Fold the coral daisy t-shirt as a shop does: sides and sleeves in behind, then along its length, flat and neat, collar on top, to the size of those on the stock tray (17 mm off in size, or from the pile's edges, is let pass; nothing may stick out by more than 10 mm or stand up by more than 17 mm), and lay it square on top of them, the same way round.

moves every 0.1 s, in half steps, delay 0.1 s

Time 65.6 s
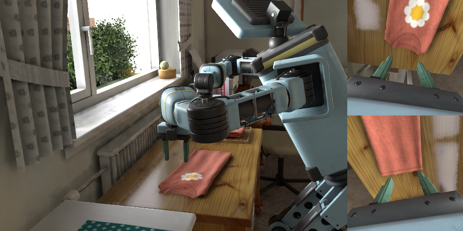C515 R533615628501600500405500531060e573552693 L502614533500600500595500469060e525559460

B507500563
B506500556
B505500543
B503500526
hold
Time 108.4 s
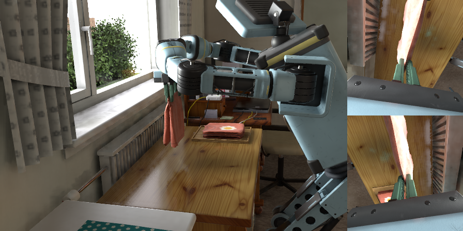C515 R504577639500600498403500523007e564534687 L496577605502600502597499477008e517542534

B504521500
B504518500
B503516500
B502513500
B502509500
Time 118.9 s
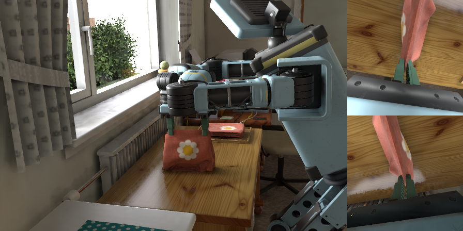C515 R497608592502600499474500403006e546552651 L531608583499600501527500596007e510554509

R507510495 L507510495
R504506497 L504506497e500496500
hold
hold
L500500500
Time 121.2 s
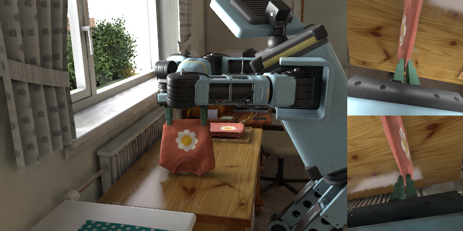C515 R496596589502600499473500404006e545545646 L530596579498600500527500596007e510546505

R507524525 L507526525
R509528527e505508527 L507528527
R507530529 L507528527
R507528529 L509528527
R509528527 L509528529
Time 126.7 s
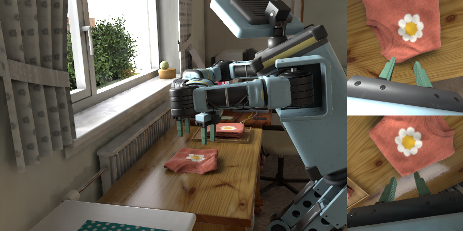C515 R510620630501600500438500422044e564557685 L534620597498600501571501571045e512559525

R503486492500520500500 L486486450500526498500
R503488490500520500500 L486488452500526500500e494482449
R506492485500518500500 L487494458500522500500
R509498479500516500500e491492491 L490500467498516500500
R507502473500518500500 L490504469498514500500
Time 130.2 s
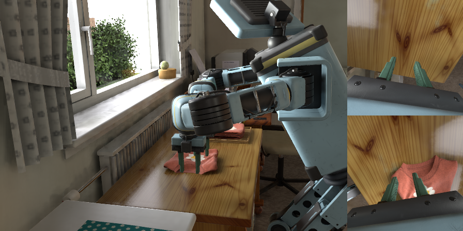C515 R526628581500600500403500526036e548565654 L513625534500600501596500473045e525554460

R510542503
R510540501498500500500
R508538501
R508538501
R508534501
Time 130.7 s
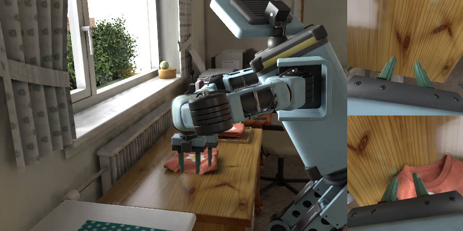C515 R528639582500600500404500527036e550571655 L513625534500600501596501473045e525554460

R508530501
R506524501
hold
R500504500
hold
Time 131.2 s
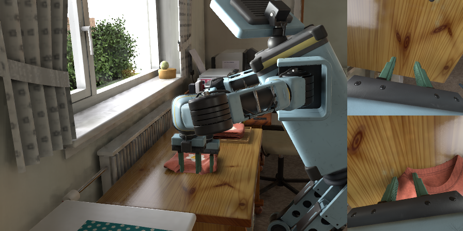C515 R529645582500600500404500527036e551575654 L513625534500600501596501473045e525554460

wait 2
R500502500
R500504500
R500506500
R500506500
R500506500
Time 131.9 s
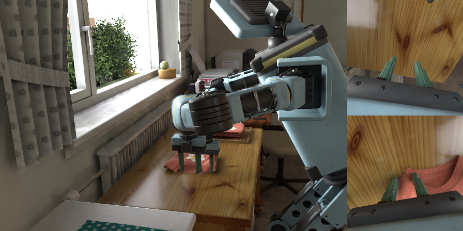C515 R529646582500600500404500527036e551576654 L513625534500600501596501473045e525554460

hold
hold
R500506500500500500495
hold
hold
R500504500
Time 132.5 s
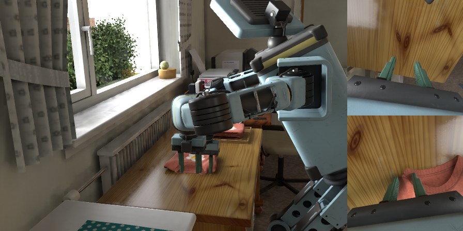C515 R529646582500600500404500527031e551576654 L513625534500600501596501473045e525554460

R500504500500500500497
hold
R500506502500500500496
hold
R500504502500500500496
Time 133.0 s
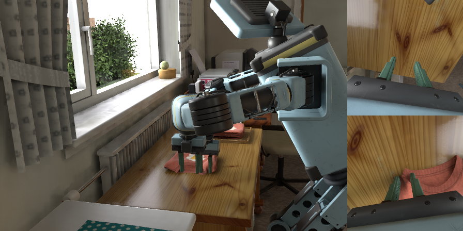C515 R529646582500600500404500526025e551576654 L513625534500600501596501473045e525554460

hold
R500506502500500500496
hold
R500506502500500500496
hold
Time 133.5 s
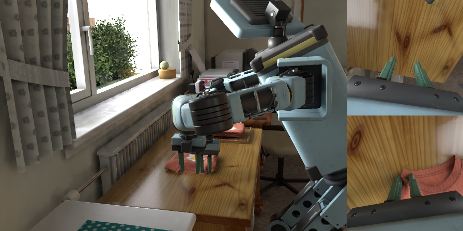C515 R529646582500600500404500526015e551576654 L513625534500600501596501473045e525554460

R500504502500502500495
hold
R500506500500500500497
hold
R500506502500500500497
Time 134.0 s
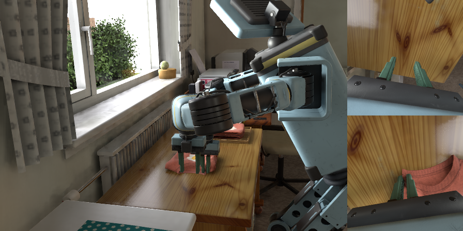C515 R530646582500600500404500527009e551576654 L513625534500600501596501473045e525554460

hold
hold
hold
R498504500
hold
R500506502
hold
hold
hold
R500504502
hold
R500506502
hold
hold
hold
hold
hold
hold
hold
R500504502
hold
R500506502
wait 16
R500504502
hold
R500506502
hold
hold
hold
hold
hold
hold
hold
hold
hold
R500504502
hold
R500506502
hold
hold
hold
hold
R500498504 L502498504
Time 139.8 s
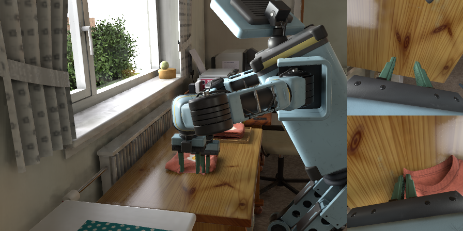C515 R529646582500600499404500527006e551576654 L513625534500600501596501473045e525554460

R501490506502500500500 L503496510
R501482506502500500490 L504494515
R503478506 L504494517
R504472515 L506494519
R507466525 L506494519
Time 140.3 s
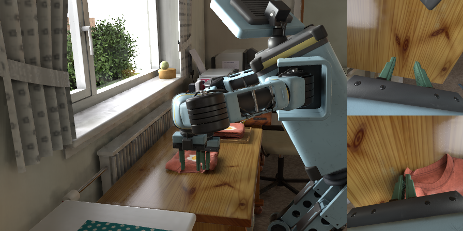C515 R530642583500600500404500527005e551574656 L514624538500600501596501473045e524554462

R509462529 L506494521
R509460529 L507494523
R509460529 L507494523
R509462529 L507494523
R509462527 L507492525498500500500
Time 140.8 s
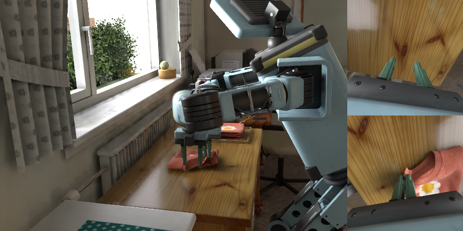C515 R532632591500600500404499527005e553569664 L516622543500600501596501473045e521554467

R509460529 L507492525
R509462529e509470529 L507492525
R509462529 L509492527
R510466531 L509492527e487492527
R510470535 L507492527
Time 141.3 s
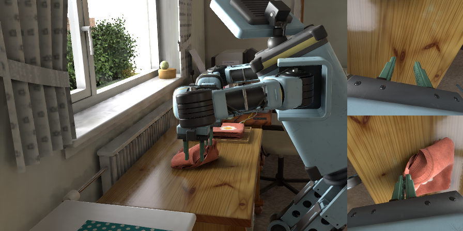C515 R535621599499600500404499527005e555562672 L518620550500600500596500473045e517553474

R512472538 L507492527
R510470537 L509492527
R510470535 L509492527
R512472536 L509492527
R512472538 L509492527
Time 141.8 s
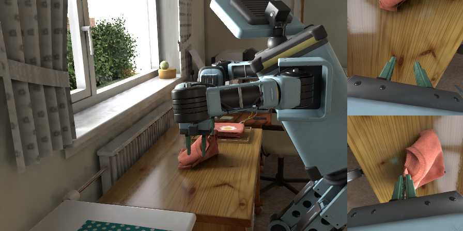C515 R538613609499600500404499527005e561557681 L520618558500600500596500473045e514552481

R510472537 L509490527
R510472537 L507490527
R512470538 L507492525
R512470536 L509494525
R512474536 L507494523
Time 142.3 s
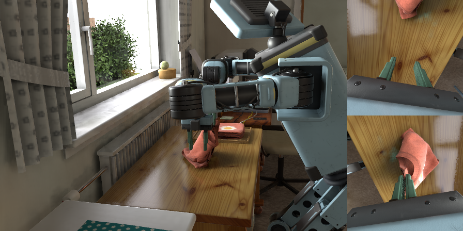C515 R541605619499600500404499527005e568553690 L522615565500600500596500473045e512551489

R510482535 L507492523e495490526
R510492533 L507492523
R510496533 L506494521
R510498533 L506496519
R508498533 L506494517
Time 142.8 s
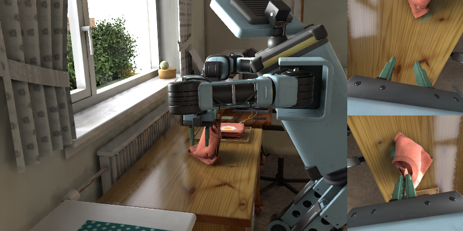C515 R544602628500600500404500527005e576551697 L524613571500600500596500473045e511550495

R508498533 L504494517
R510496533 L504496517
R511496529e530492520 L505496513
R506498519e517492510 L503498508
L500498502
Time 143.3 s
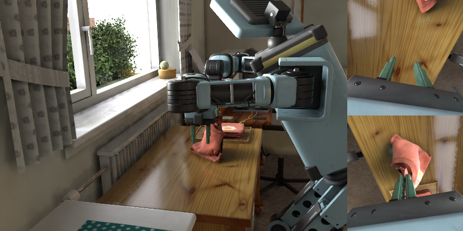C515 R546601637499600500404499527005e585550702 L526612575500600500596500473045e510550500

hold
hold
hold
hold
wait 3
R498484500490500501500 L498500496500500498500
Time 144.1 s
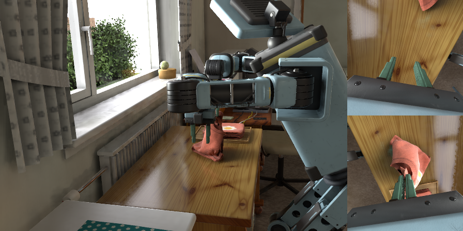C515 R546601637500600500404499527005e585550703 L525612575500600500596500473045e510550500

R496466502481500504500 L497498490502500498500
R496458502477500505500 L495498487504500498500
R496460502477500505500 L496498485
R494462501477500505500 L494498483504500498500
R494460501477500505500 L494496483504500498500
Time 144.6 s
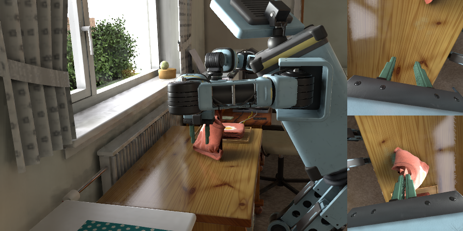C515 R546592637496598483404500527005e593549707 L524612572501600502596500473045e510550496

R496460500477500505500 L494498483504500498500
R496460500477500507500 L494498481506500499500
R496460500477500505500 L494496479506500499500
R494460499477500505500 L492496479506500499500e510494467
R491460495481500504500 L492496479504500498500
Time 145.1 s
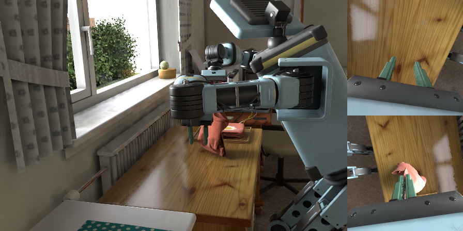C515 R544581637490592463404500526005e602549710 L523611567502600508596500473045e512551488

R487458490485500504500 L492496479506500499500
R486458486488500503500e496486500 L491496477506500499500
R486456486488500503500 L491496475506500499500
R486458486487500505500 L493496475506500497500
R488458486485500504500 L491496477506500497500
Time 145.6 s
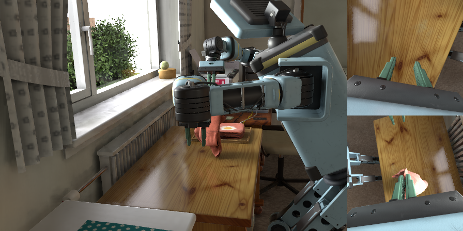C515 R541570634487586451404500526005e603546710 L520610561504599513596500473045e515550478

R488458486486500502500 L491496475506500499500
R486456486488500503500 L491496475506500499500
R486456486487500505500 L491496475506500497500
R486458486487500505500 L491496475508500497500
R486458486488500503500 L491496475508500499500
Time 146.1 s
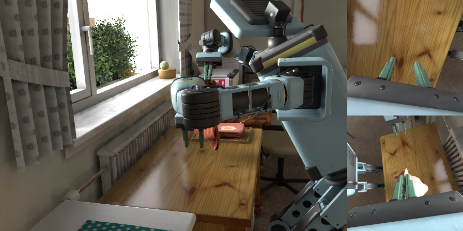C515 R537558631484579441404500526005e600545709 L518609554506598519596499473045e520551468

R486456486488500503500 L491496473506500499500
R486456486487500505500 L491496475506500499500
R488460484488500503500e492490497 L491496475506500497500
R486464478490500503500 L491496475506500497500
R485468472492500503500 L489496475506498499500
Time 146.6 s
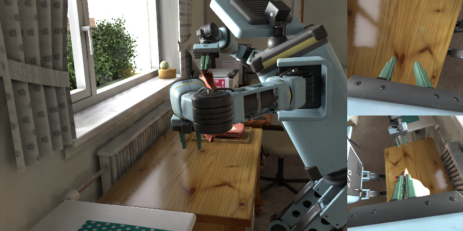C515 R533547627482571432404500526005e597543708 L515607547508596526596499473045e526552459

R484472468494500501500 L491496475506498499500
R486472468494500501500 L491496477508500499500
R486472468494500501500 L493496477506502499500
R486470468494502501500 L493496477506500499500
R486470468494502501500 L490496479506500499500
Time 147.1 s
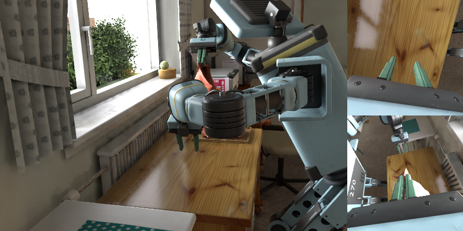C515 R529539618481567428403500526005e589541704 L513606540509595531596500473045e533553451

R486472468494500501500 L492496479506500499500
R486472468494500501500e474484483 L492496479504500498500
R486470468494500503500e478480481 L492498479504500498500
R486470468 L494498481506500499500
R486472468496500502500 L494496483506500499500
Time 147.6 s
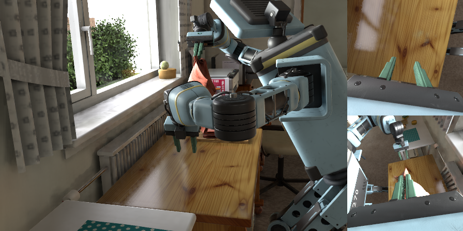C515 R525531610480562425404500526005e582537700 L511606535510593536596500473045e538553446

R486472466494500501500 L494496485504500498500
R486472468494500501500 L494498485502500498500
R486472468494500501500 L495498487502500498500
R487472470494500501500 L495498487504500498500
R492482481496500502500
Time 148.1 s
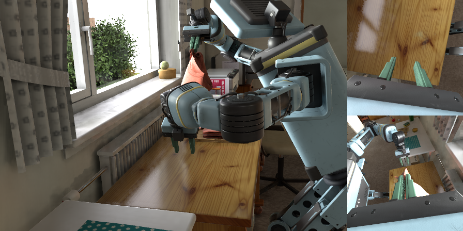C515 R521524601479558422403501526005e576533694 L510605531512591540596499473045e542553443

hold
hold
hold
hold
hold
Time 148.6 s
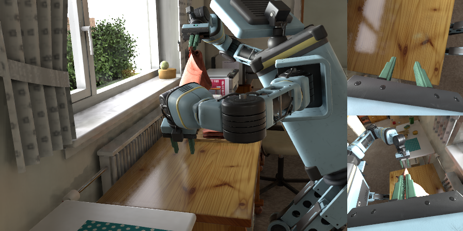C515 R521522600479557421403500526005e574532693 L509605530512591541596499473045e542553442

hold
hold
hold
hold
hold
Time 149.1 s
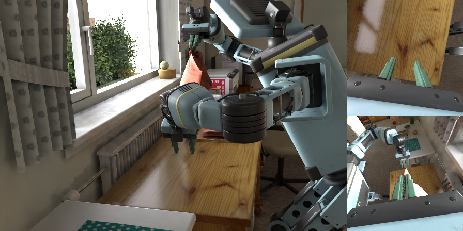C515 R521522600479557421403500526005e574532693 L509605530512591541596499473045e542553442

hold
L500492500506500499500
L500482502512500497500
L498474502517498496500
L498470502519500496500
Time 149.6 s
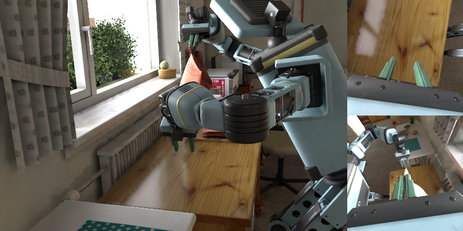C515 R521522600479557421403500526005e574532693 L509602531513588546596500473045e544553441

L498466504521500494500
L498464504523500493500
L498462504525500493500
L498460504525500493500
L498458504527500493500
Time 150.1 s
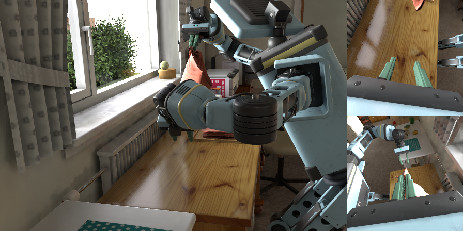C515 R521522600479557421403500526005e574532693 L509593532518576563596500473045e548552439

L498458504527500493500
L498460504527500493500
L498460504527498493500
L498462504525498493500e511494493
L500464504523500495500e509494495
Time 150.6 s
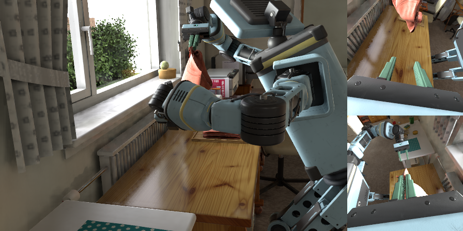C515 R521522600479557421403500526005e574532693 L508581533522557579597500474045e552552436

L498466504523500495500e507494495
L498470502521500494500e504500498
L498472502519500496500
L500478502515500496500
L500486500
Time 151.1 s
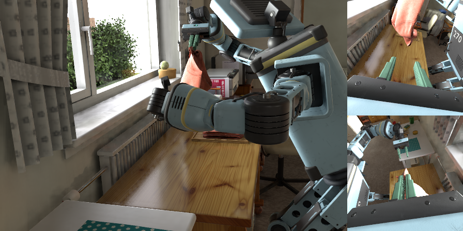C515 R521522600479557421403500526005e574532693 L508573533524540589597500474045e553552435

hold
hold
hold
hold
hold
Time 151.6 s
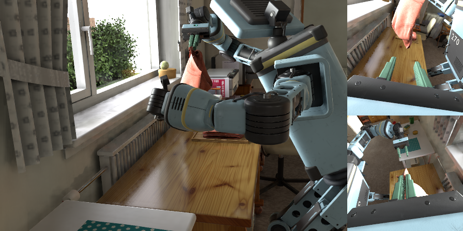C515 R521522600479557421403500526005e574532693 L508572533524538589597500474045e553552435

hold
hold
hold
hold
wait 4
R506514519502500500500 L500510500496500502500
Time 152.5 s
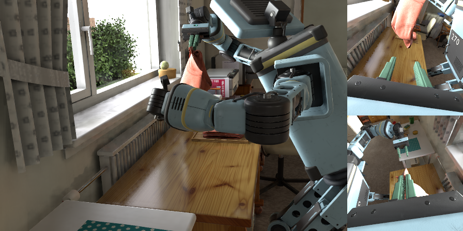C515 R521522600479557421403500526005e574532693 L508572533524538589597500474045e553552435

R510530537506500499500e527512525 L500518498490500503500
R512536548506500499500e531514528 L502524498485500504500
R513536546506500499500e533516528 L502528498483500506500
R513536544506500499500 L500532498481500506500
R513538546506500497500 L500534496477500505500
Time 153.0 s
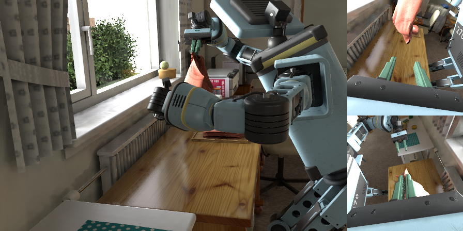C515 R523529608479561423404500526005e580535698 L508577533523547585597501474045e553551435

R513534546506500499500 L500536496477500505500
R511536546506500499500 L500538496477500505500
R511536544508500499500 L502540496475500507500
R511538544508500497500 L503542494473500507500
R512542538510500497500 L501542494473500507500
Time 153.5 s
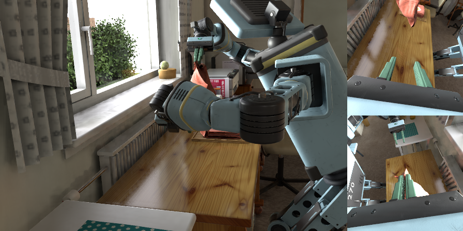C515 R526539620480565427404500527005e588541704 L508587532520565573596500474045e551552437

R508548531513500495500 L500542496473500507500
R507552529515500496500e517504508 L500542496473500507500
R507552529515500496500 L501544494473500507500
R509550527515500496500 L503542494473502507500
R509550527515500496500 L502542496473500507500
